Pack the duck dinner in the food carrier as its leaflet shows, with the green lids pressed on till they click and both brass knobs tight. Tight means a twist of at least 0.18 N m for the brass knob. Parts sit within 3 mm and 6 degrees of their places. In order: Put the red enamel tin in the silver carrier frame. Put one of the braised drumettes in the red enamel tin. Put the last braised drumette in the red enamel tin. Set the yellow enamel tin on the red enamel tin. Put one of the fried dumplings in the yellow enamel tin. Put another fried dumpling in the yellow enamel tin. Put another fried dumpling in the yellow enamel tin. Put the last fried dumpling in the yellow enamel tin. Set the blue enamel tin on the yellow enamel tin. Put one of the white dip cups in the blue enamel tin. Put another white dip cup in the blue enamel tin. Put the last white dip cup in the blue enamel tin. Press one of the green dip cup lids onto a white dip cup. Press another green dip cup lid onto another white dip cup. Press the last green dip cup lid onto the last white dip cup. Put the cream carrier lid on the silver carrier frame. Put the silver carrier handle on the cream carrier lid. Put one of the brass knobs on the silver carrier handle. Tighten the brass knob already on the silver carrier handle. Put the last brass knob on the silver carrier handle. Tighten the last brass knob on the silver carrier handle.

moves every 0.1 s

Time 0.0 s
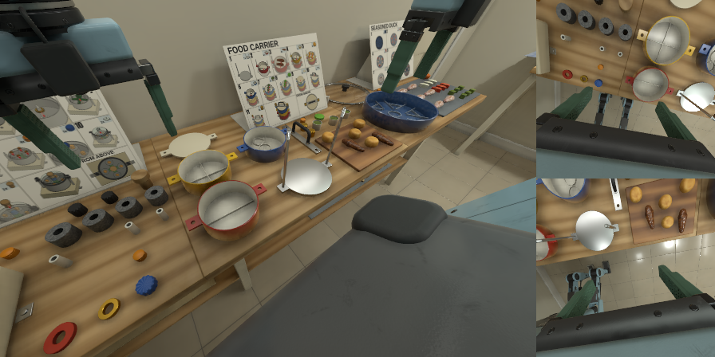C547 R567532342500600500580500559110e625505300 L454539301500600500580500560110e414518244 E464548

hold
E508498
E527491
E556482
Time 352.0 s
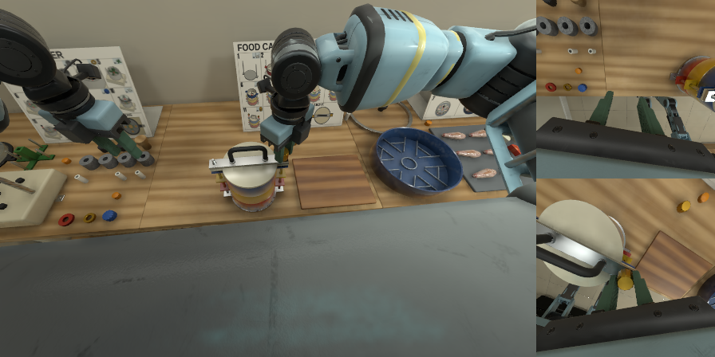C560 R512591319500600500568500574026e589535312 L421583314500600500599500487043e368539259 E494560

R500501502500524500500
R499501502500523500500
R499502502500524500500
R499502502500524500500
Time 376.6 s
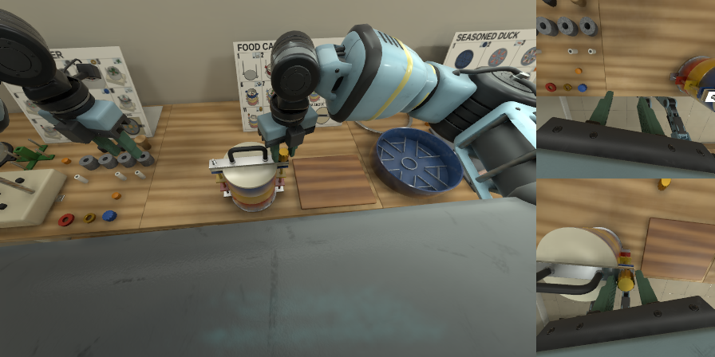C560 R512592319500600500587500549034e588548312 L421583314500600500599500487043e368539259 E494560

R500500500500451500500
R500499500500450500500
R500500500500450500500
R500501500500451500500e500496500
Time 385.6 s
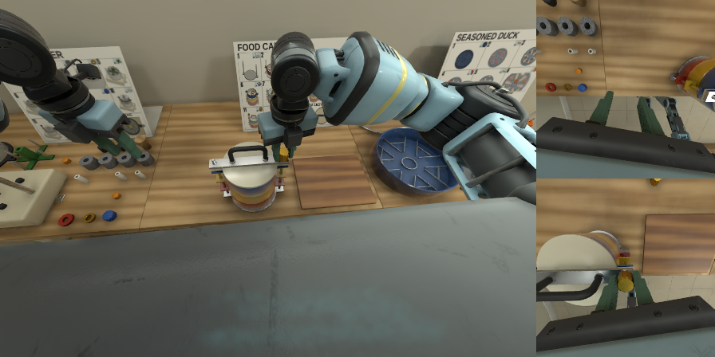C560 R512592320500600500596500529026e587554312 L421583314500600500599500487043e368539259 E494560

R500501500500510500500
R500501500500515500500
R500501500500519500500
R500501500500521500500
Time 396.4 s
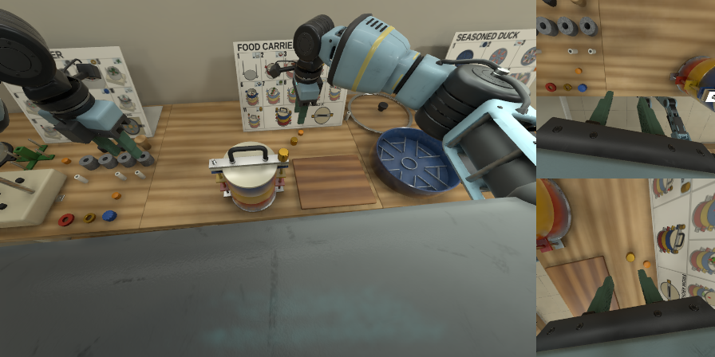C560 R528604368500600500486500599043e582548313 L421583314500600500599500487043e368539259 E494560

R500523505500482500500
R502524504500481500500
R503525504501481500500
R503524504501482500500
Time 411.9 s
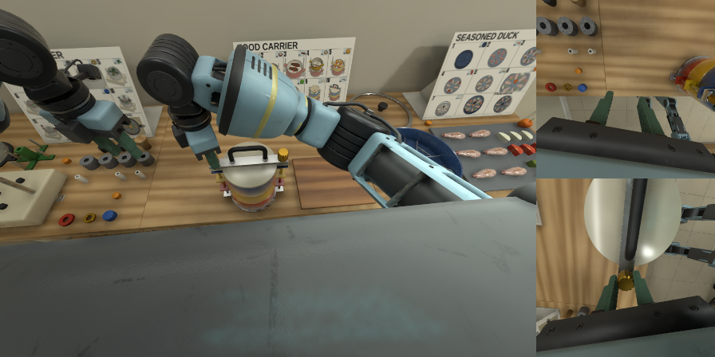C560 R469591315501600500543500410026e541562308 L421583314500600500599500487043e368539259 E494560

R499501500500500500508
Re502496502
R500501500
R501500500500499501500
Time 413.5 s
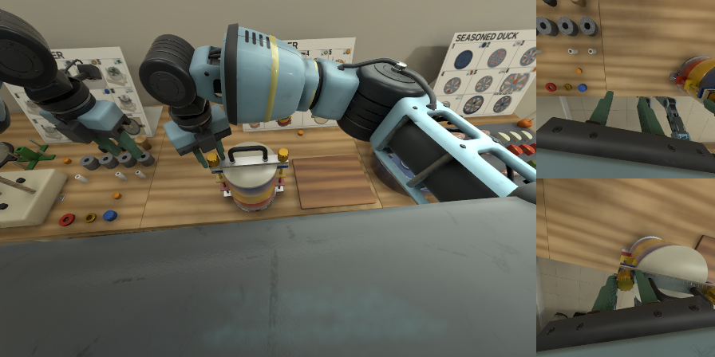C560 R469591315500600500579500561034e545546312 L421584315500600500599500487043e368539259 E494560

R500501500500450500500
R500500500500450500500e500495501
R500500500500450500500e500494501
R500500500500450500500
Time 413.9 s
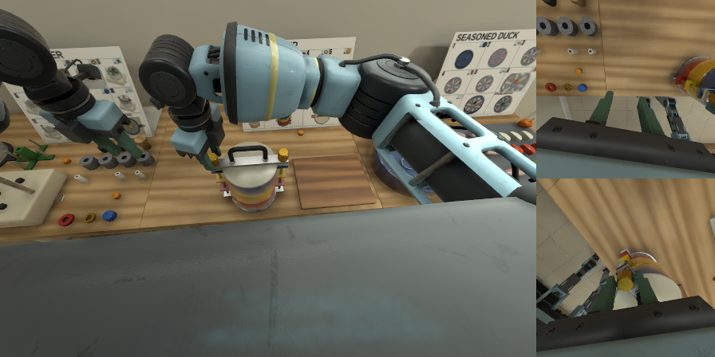C560 R469591315500600500517500599034e546545312 L421583314500600500599500487043e368539259 E494560

R500500500500450500500
R500500500500450500500
R500500500500451500500
R500500500500451500500e501496500
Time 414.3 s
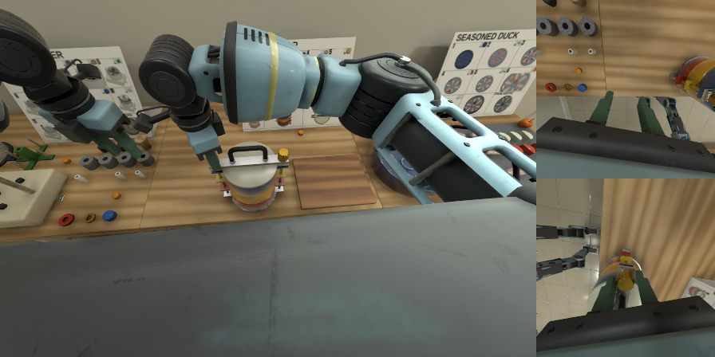C560 R469591315500600500454500589034e546544312 L421583314500600500599500487043e368539259 E494560

R500500500500450500500e501495500
R500499500500450500500e501496500
R500500500500450500500e501498501
R500500500500450500500e501498501
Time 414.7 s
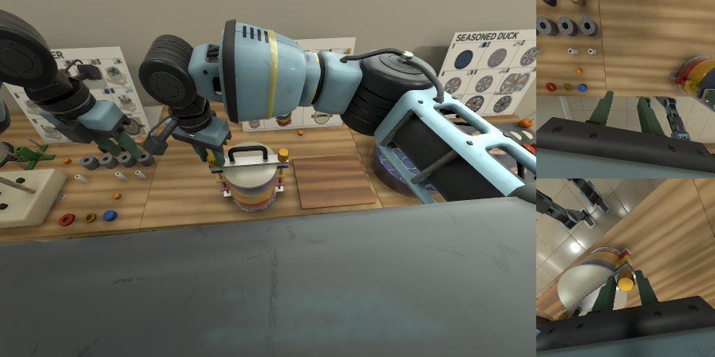C560 R469591315500600500406500534034e546543313 L421584314500600500599500487043e368539259 E494560

R500500500500450500500e501499500
R499500500500450501500e500499499
R499501500500450500500e500499500
R500501500500452500500e500499500
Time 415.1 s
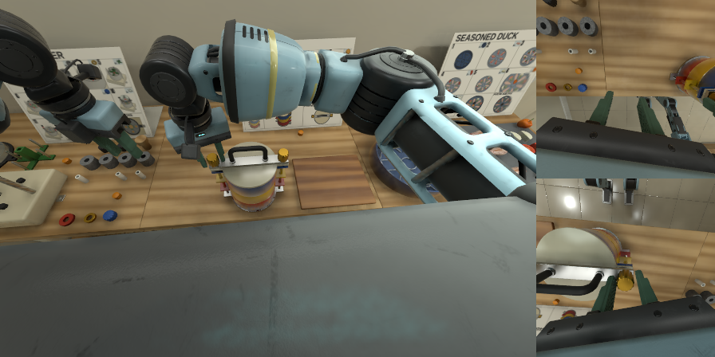C560 R469591315500600500412500452034e546542313 L421584315500600500599500487043e368539259 E494560

R500500500500461500500
R500499500500473500500
R500502500500486500500
hold
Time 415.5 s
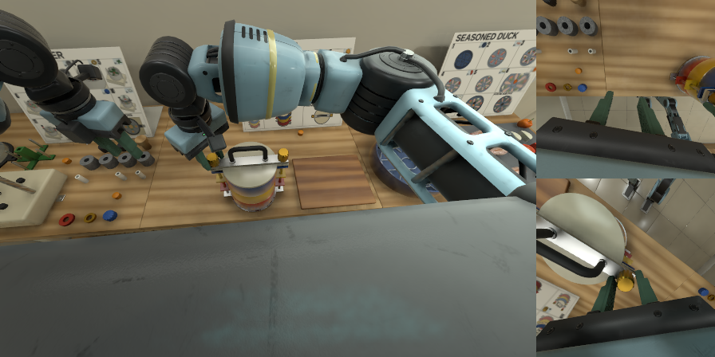C560 R469592315500600500440500420034e546542313 L421584315500600500599500487043e368539259 E494560

hold
R500499500500500500500
hold
R500500500500500500497
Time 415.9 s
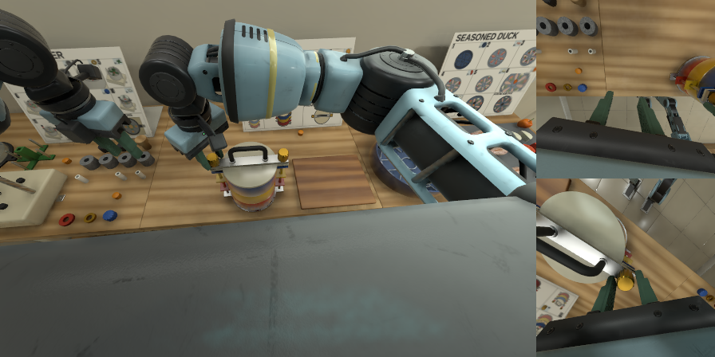C560 R469592315500600500441500420034e546542313 L421584315500600500599500487043e368539259 E494560

hold
R500500500500500500469
hold
hold
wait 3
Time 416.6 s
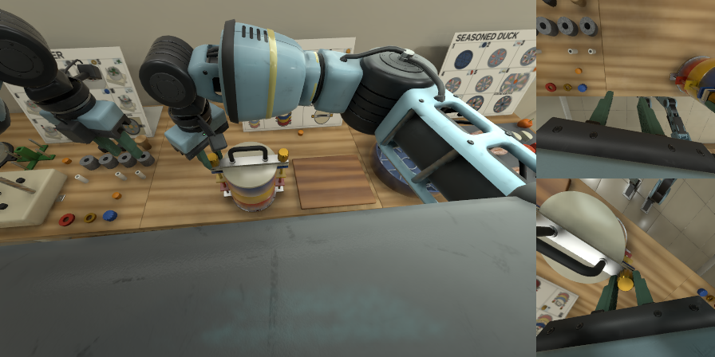C560 R469592315500600500441500420026e546542313 L421584315500600500599500487043e368539259 E494560

R500500499500503500500
R500501499500509500500
R500502500500517500500
R500502500500525500500
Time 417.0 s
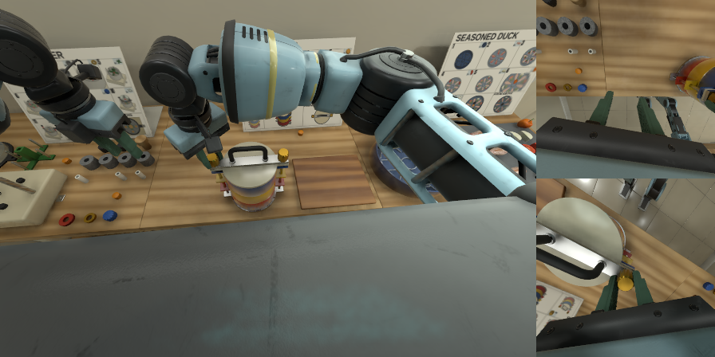C560 R469592315500600500433500425026e546543313 L421584315500600500599500487043e368539259 E494560

R500502500500530500500
R500502499500532500500
R500502499500532500500
R500502499500532500500
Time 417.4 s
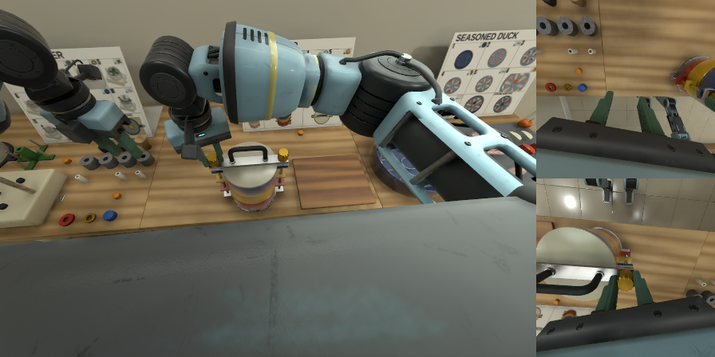C560 R469592315500600500406500466026e546544313 L421584315500600500599500487043e368539259 E494560

R500502499500532500500
R500502499500532500500
R500501499500532500500
R500502499500532500500
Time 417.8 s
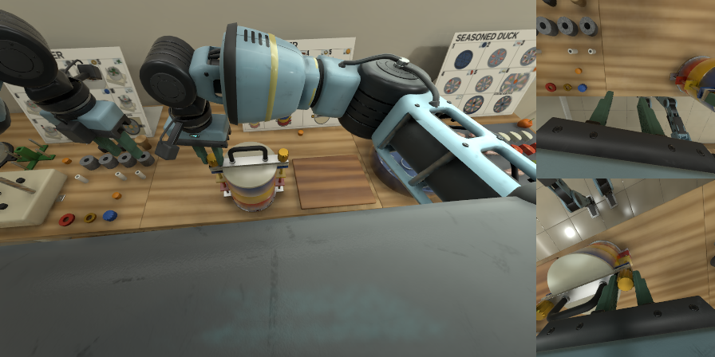C560 R469592315500600500400500507026e545545313 L421584315500600500599500487043e368539259 E494560

R500502499500532500500
R500501499500532500500
R500501499500532500500
R500502499500532500500
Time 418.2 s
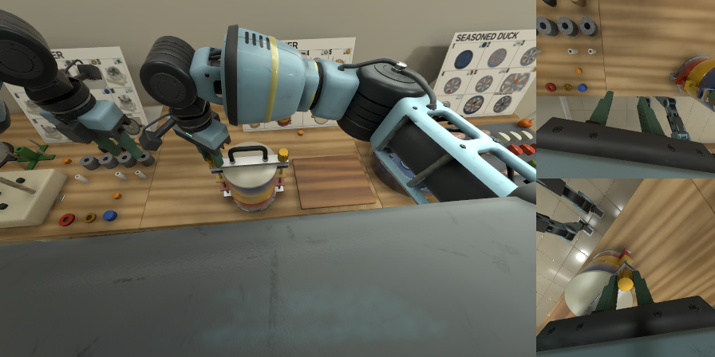C560 R469592315500600500415500552026e545546312 L421584315500600500599500487043e368539259 E494560

R500502499500532500500
R500501499500532500500
R500501499500532500500
R500502499500532500500
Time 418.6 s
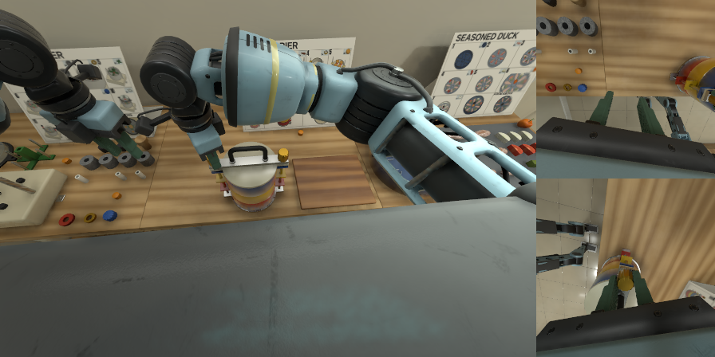C560 R469592315500600500453500589026e545548312 L421584315500600500599500487043e368539259 E494560

R500502499500532500500
R500501499500532500500
R500501499500532500500
R500502499500531500500
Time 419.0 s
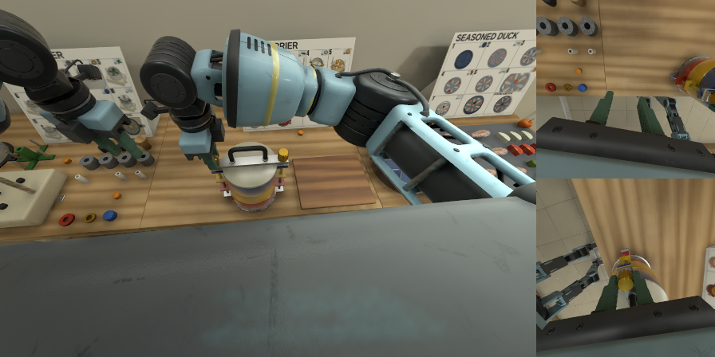C560 R469592315500600500494500600026e545550312 L421584315500600500599500487043e368539259 E494560

R500502500500531500500
R500502500500532500500
R500501500500532500500
R500501500500532500500
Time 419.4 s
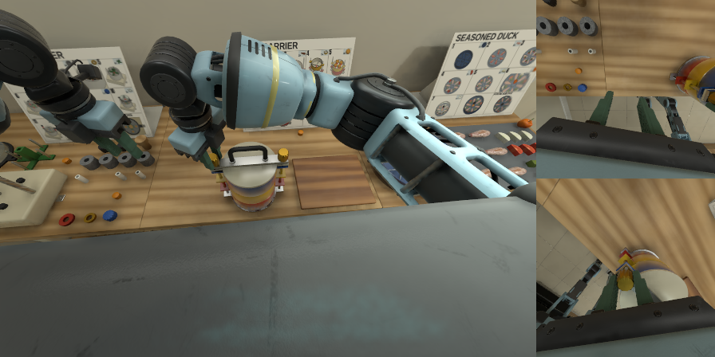C560 R469592315500600500545500589026e545552312 L421584315500600500599500487043e368539259 E494560

R500501500500531500500
R500502500500532500500
R500502500500532500500
R500501500500532500500
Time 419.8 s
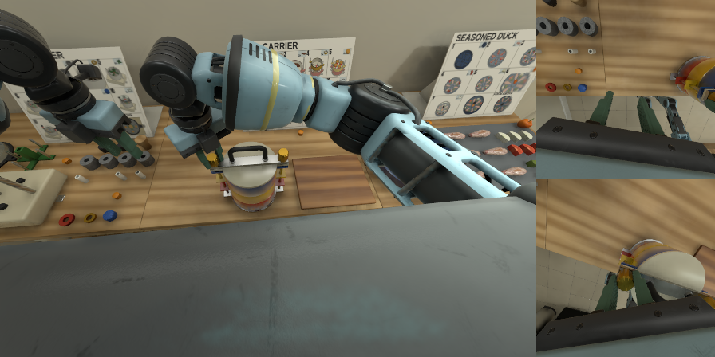C560 R469592315500600500577500563026e544554311 L421584315500600500599500487043e368539259 E494560

R500501500500531500500
R500502500500531500500
R500502500500532500500
R500501500500532500500
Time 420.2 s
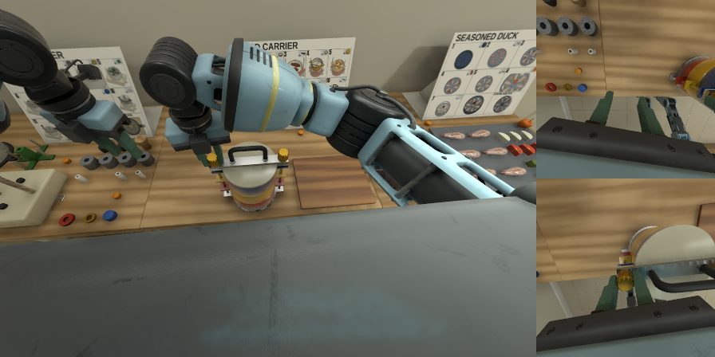C560 R469592315500600500598500522026e543556311 L421584315500600500599500487043e368539259 E494560

R500501500500532500500
R500502500500532500500
R500502500500532500500
R500501500500532500500
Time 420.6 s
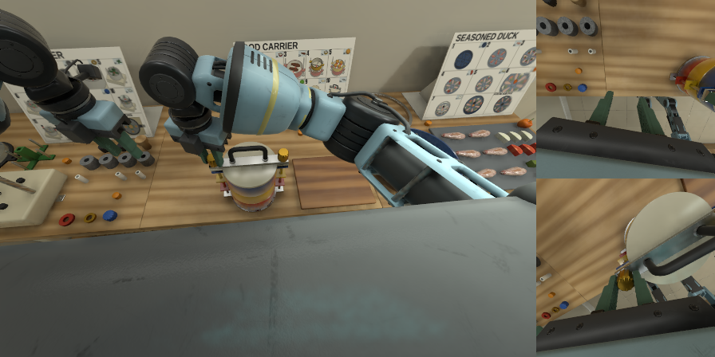C560 R469592315500600500595500468026e543559310 L421584315500600500599500487043e368539259 E494560

R500501500500532500500
R500501500500531500500
R500502500500531500500
R500502500500532500500
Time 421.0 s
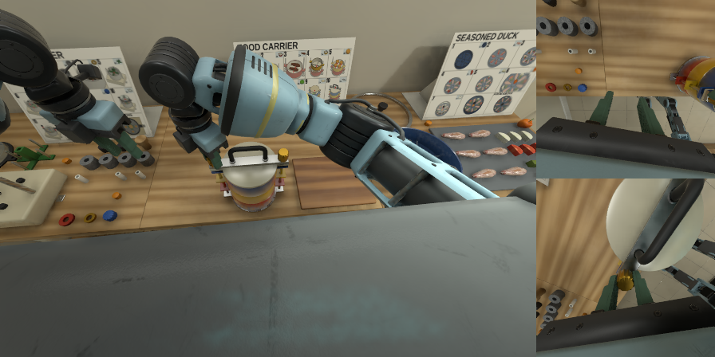C560 R469592315500600500570500429026e542562309 L421584315500600500599500487043e368539259 E494560

R500501500500528500500
R500501500500521500500
R500501500500512500500
R500501500500505500500
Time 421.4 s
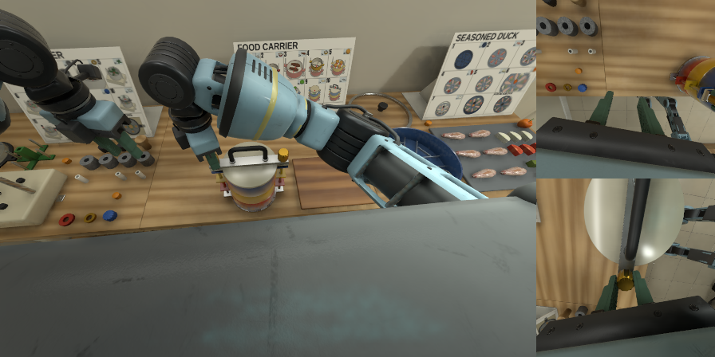C560 R469592315500600500544500410026e541564308 L421584315500600500599500487043e368539259 E494560

hold
hold
R500500500500500500515
R500500500500498500508e503493503
